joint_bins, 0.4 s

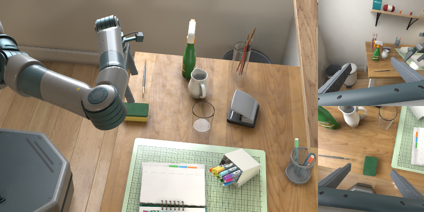R joints -32 105 47 139 -87 92 100, 417 -423 152, 21 -18 -96, -66 -75 0, 128. L joints 63 31 -30 139 -117 80 49, 535 22 309, 55 -76 -34, -72 -64 26, 128. Torso joints 530. Camera -347 -1500 1457, 43 53 -73, 78 -62 2

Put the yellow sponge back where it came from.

done
